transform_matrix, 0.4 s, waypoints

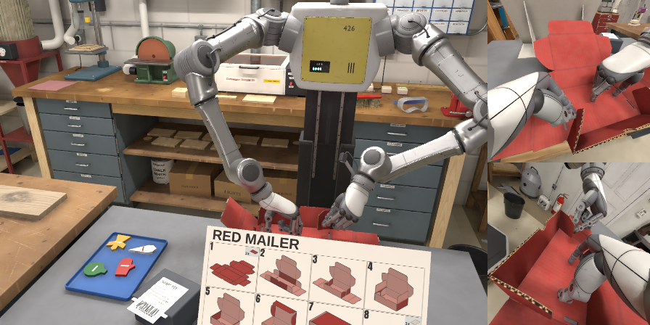R 553 -94 858, 0 1 -100, -3 100 1, 41, tips 12 11 134, 16 90 136, 7 47 80, -11 43 71. L 518 27 887, -5 -57 -82, -99 -7 11, 0, tips 17 -42 134, 19 -52 134, 7 -48 70, -11 -45 63. Base. Camera 1538 18 1568, -88 -21 -43, -23 97 -1
right matrix: -1.000 -0.028 0.001 0.553 -0.028 1.000 0.008 -0.094 -0.002 0.008 -1.000 0.858; gripper: 0.041; thumb: 0.012 0.011 0.134; index: 0.016 0.090 0.136; middle: 0.007 0.047 0.080; ring: -0.011 0.043 0.071
left matrix: 0.115 -0.992 -0.051 0.518 -0.816 -0.066 -0.574 0.027 0.567 0.107 -0.817 0.887; gripper: 0.000; thumb: 0.017 -0.042 0.134; index: 0.019 -0.052 0.134; middle: 0.007 -0.048 0.070; ring: -0.011 -0.045 0.063
base: 0.000 0.000 0.000

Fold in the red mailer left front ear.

right matrix: -0.999 -0.033 0.000 0.553 -0.033 0.999 0.014 -0.094 -0.001 0.014 -1.000 0.848; gripper: 0.038; thumb: 0.013 0.016 0.134; index: 0.017 0.092 0.135
left matrix: 0.116 -0.992 -0.051 0.504 -0.815 -0.065 -0.575 0.002 0.567 0.109 -0.816 0.874; thumb: 0.021 -0.074 0.119; index: 0.024 -0.025 0.120; middle: 0.007 -0.049 0.068; ring: -0.011 -0.046 0.061
